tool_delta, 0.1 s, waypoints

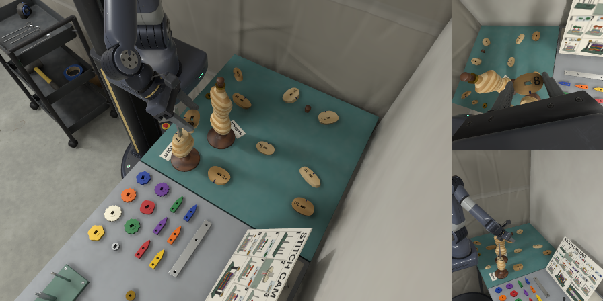R -89 676 524, 63 77 -8, -12 0 -99, 60. Base. Camera 986, 1 85 53, 100 -1 0

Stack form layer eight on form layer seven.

R466458458473499533494 B500500499
